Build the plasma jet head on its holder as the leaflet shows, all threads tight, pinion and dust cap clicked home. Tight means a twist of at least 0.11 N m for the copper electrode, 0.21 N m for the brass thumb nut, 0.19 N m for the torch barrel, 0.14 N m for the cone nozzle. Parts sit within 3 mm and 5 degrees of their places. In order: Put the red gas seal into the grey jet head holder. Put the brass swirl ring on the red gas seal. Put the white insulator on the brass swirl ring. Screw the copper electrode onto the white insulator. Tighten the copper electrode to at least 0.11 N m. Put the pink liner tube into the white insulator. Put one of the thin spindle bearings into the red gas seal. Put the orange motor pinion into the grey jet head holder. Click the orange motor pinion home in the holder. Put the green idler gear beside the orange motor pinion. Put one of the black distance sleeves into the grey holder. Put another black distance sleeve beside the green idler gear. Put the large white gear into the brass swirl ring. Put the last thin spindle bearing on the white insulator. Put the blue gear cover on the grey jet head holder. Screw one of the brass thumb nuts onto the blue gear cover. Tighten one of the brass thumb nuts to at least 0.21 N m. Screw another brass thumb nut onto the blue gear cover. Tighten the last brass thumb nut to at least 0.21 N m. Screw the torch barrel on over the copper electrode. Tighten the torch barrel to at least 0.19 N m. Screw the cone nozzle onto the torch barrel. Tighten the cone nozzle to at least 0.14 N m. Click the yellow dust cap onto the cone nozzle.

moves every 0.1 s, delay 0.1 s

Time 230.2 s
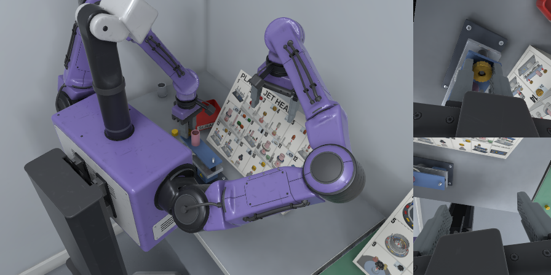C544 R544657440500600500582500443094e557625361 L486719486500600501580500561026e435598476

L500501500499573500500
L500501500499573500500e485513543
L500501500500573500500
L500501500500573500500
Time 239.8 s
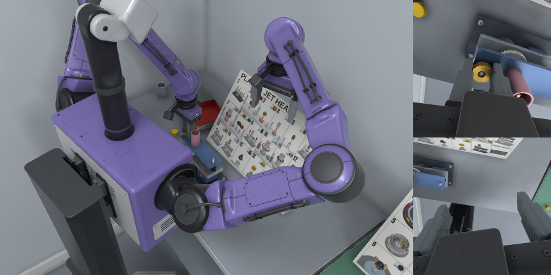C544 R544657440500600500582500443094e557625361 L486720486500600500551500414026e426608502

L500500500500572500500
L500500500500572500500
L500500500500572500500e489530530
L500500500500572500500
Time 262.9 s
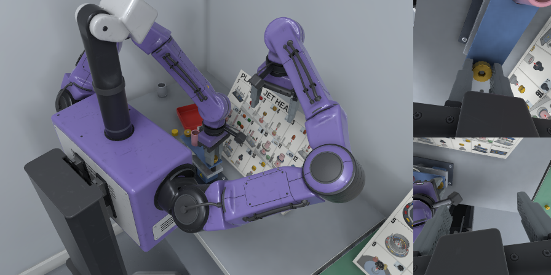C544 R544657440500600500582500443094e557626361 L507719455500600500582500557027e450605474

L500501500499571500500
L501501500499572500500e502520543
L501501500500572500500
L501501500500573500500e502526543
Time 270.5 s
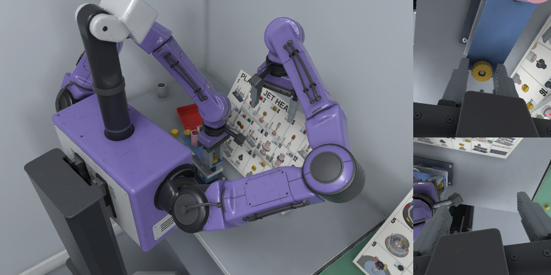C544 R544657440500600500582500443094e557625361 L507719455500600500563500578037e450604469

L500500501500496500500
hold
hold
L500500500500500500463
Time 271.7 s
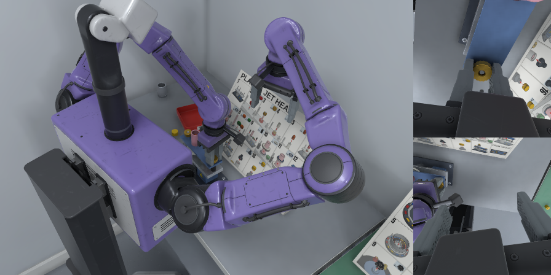C544 R544657440500600500582500443094e557626361 L507719455500600500582500557025e450606474

L500500501500571500500
L500500501500572500500e502519543
L500500501500572500500
L501500501500572500500e502525541
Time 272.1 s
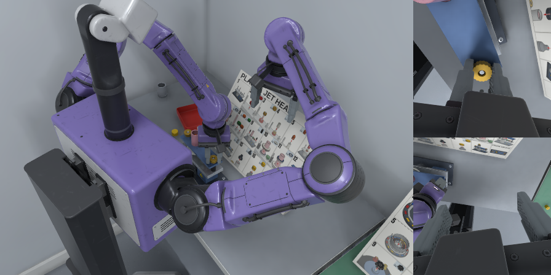C544 R544657440500600500582500443094e557625361 L507720455500600500596500472025e451611487

L501500501500572500500
L501500501500572500500e501529538
L501500501500572500500
L502500501499572500500e501532533
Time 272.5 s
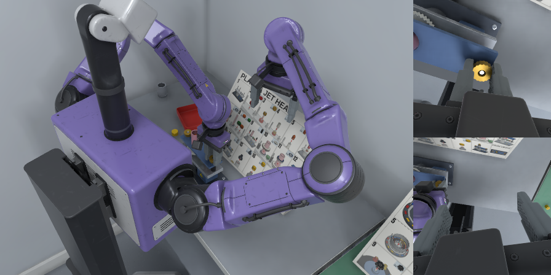C544 R544657440500600500582500443094e557626361 L506720455500600500548500412025e451619499

L502500501499572500500
L502500500499572500500e501533528
L502500500499572500500
L502500500499572500500e501534523
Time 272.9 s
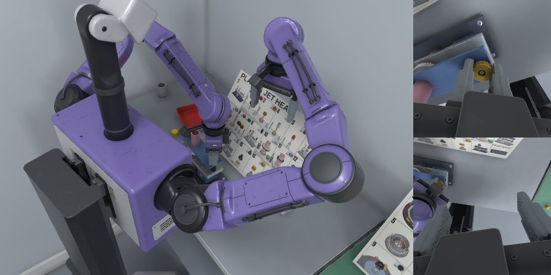C544 R544657440500600500582500443094e557625361 L506720455500600500481500402025e452629507

L502500500499572500500
L502500500499572500500e500534519
L502500499499572500500e501534516
L501500499499572500500
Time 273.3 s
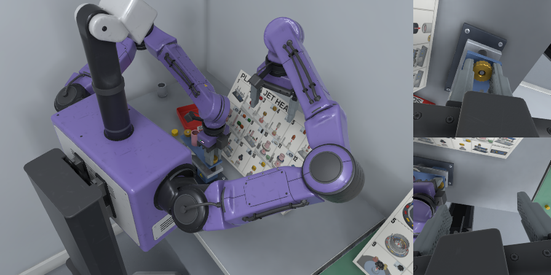C544 R544657440500600500582500443094e557625361 L506720455500600500417500444025e452639513

L501500499499572500500e501533512
L501500499500573500500
L501500499500573500500e501533509
L501500499500573500500
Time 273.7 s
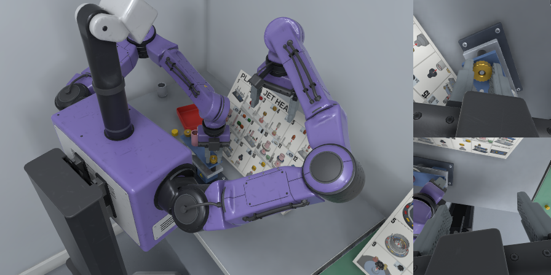C544 R544657440500600500582500443094e557625361 L507720455500600500402500520025e452649517

L500500499500572500500e501534506
L500500499500572500500
L500499499500572500500e501531503
L500499499500573500500
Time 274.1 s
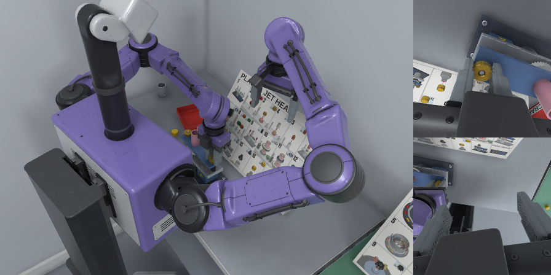C544 R545657440500600500582500443094e557625361 L507720455500600500453500588025e452658519

L500499499500573501500e500529502
L499499500500573500500
L499499500500572500500e500530499
L499499500500572500500
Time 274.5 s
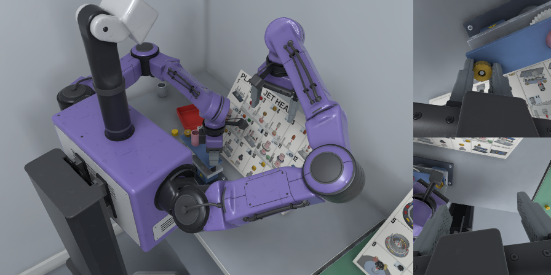C544 R545657440500600500582500443094e557626361 L507720455500600500521500598025e452668519

L499499500500572500500e500532496
L499499501500569500500
L499499501500551500500
hold
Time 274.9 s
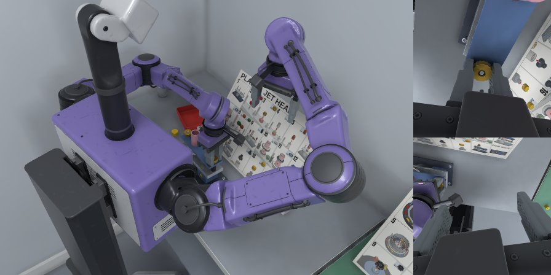C544 R545657440500600500582500443094e557625361 L507720455500600500583500555025e452677518

L500499501
hold
hold
hold
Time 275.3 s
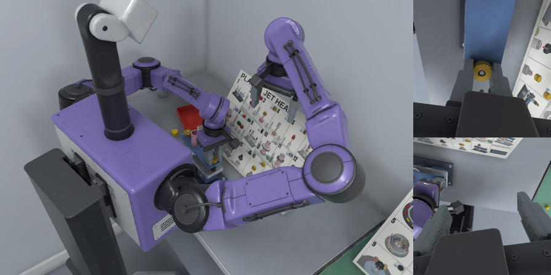C544 R544657440500600500582500443094e557625361 L507720455500600500587500550025e452678517

L500499501500500500512
hold
hold
hold
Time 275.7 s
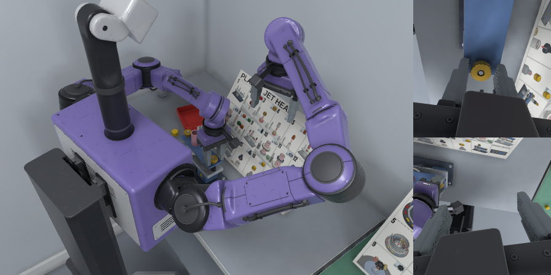C544 R544657441500600500582500443094e557625361 L507719455500600500587500549037e452678517

L499500500500496500500
L499500500500478500500
L500500500500457500500e501484502
L500500500500440500500
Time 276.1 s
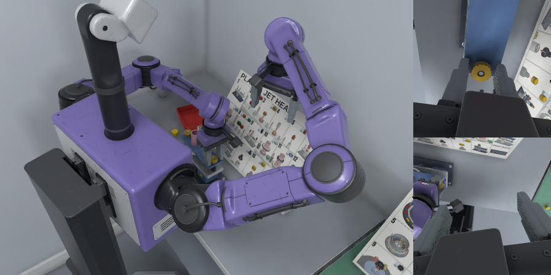C544 R544657440500600500582500443094e557625361 L507719455500600500571500571037e452675518

L500500500500432500500e501475502
L500500500500429500500
L500500500500428500500e501472502
L500500500500428500500
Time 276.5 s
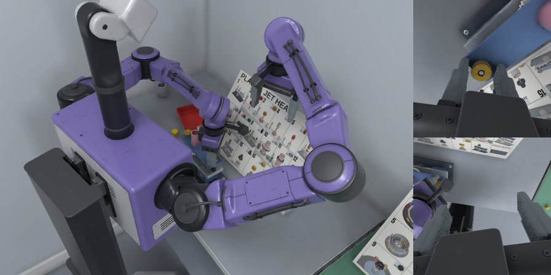C544 R544657440500600500582500443094e558625361 L507720455500600500512500599037e452667519

L500499500500428500500e500470499
L500499500500427500500
L500499500500427500500e500473497
L500499500499427500500
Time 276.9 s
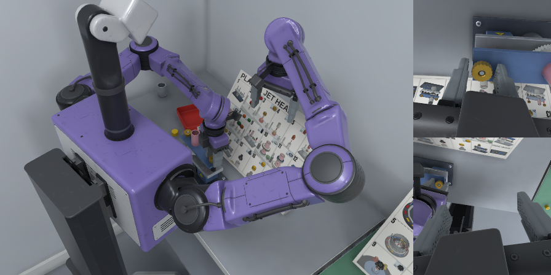C544 R544657440500600500582500443094e557626361 L507720455500600500437500578037e452657518

L500499500499428500500
L500500500500428500500e499470494
L500500500500428500500
L500500500500428500500e499470491
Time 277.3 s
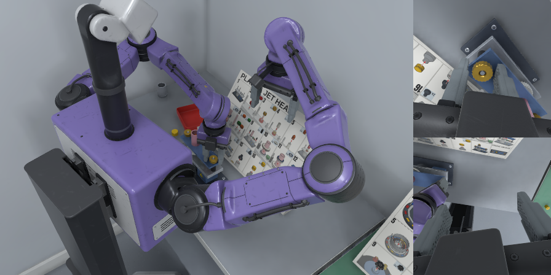C544 R544657440500600500582500443094e557625361 L507720455500600500400500501037e452648516

L500499500500428500500e499471490
L499499500500428500500
L499499500500427500500e499470486
L500500500500427500500
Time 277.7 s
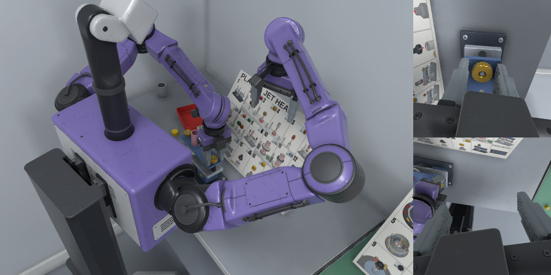C544 R544657440500600500582500443094e557625361 L507720455500600500422500437037e452638513

L500500500500427500500e499470483
L500500500500428500500
L500499500500428500500e499470479
L500499500499428500500
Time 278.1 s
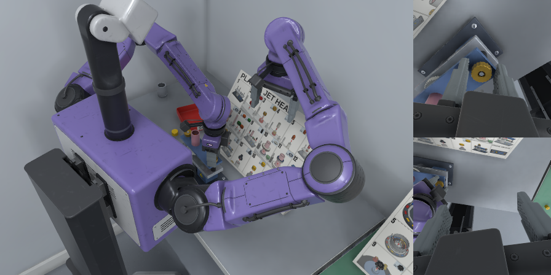C544 R544657440500600500582500443094e557625361 L507720455500600500491500400037e452628506

L500499500499428500500e498471475
L500499501500428500500
L500500500500428500500e499472469
L500499501500427500500
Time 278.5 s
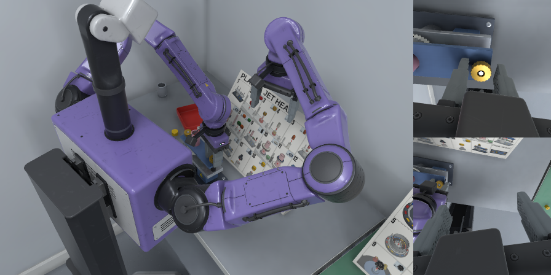C544 R544657440500600500582500443094e557626361 L507719455500600500564500423037e451618497

L500500500500427500500e498475466
L500499500500428500500
L500500500500428500500
L500499500500428500500e498480461
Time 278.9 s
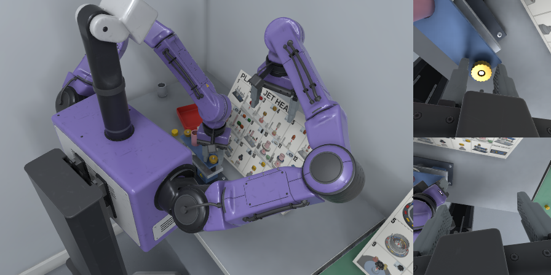C544 R544657440500600500582500443094e557626361 L507720455500600500600500492037e451610486

L501500500500428500500
L501500500500428500500
L501500501500431500500e498488461
L500499501500450500500
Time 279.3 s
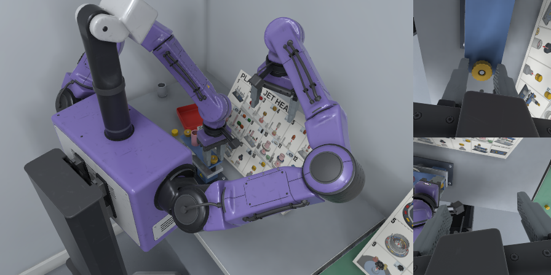C544 R544657440500600500582500443094e557625361 L507720455500600500576501565037e450605473

L500499501500471500500
hold
hold
L500500500
